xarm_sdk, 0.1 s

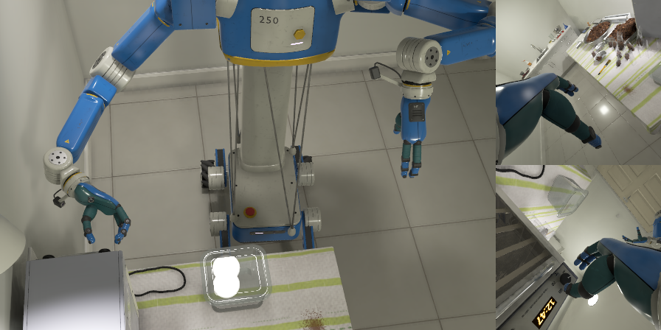R 595 -447 302, 100 8 0, -8 98 -17, 43, tips 15 18 124, 21 76 125, 4 76 125. L 517 229 487, 0 0 -100, -100 0 0, 96, tips 15 12 123, 21 -106 124, 4 -106 125. Base. Camera 1388 -198 1726, -57 6 -82, 7 100 2
right.set_servo_cartesian([595.2, -447.2, 301.6, -90.9, 80.1, -86.4])
right.set_gripper_position(383)
right.move_thumb(15.3, 17.8, 123.9)
right.move_index(21.1, 75.9, 125.3)
right.move_middle(4.2, 76.1, 124.8)
left.set_servo_cartesian([516.7, 229.1, 487.3, 179.9, 0.0, -90.0])
left.set_gripper_position(850)
left.move_thumb(15.2, 11.9, 123.1)
left.move_index(21.2, -105.6, 124.3)
left.move_middle(4.1, -106.2, 125.3)
base.move(0.0, 0.0, 0.0)

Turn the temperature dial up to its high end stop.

right.set_servo_cartesian([601.3, -447.4, 300.9, -91.5, 80.1, -87.5])
right.set_gripper_position(387)
right.move_thumb(15.1, 17.6, 123.8)
right.move_index(21.0, 76.4, 125.2)
right.move_middle(4.2, 76.3, 124.9)
